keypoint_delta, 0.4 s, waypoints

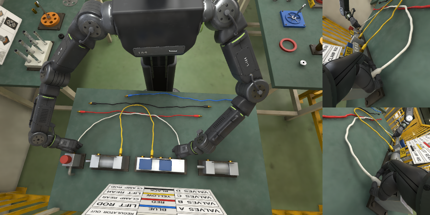R -466 914 106, -1 98 -18, 100 0 -7, 3, tips 15 28 90, 16 49 92, 5 38 53, -8 36 47, -18 35 43. L 90 915 76, 0 98 -21, 100 0 0, 3, tips 15 -27 91, 16 -49 90, 5 -38 53, -9 -36 47, -19 -36 43. Base. Camera 950, -1 94 34, 100 1 0

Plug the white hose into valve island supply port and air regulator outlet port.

R500500500504500499495500500t500508496i501492496m500500500r500500500l500500500 L496504502495501503504501503t500492496i501507497m500500500r500500500l500500500 B500500500
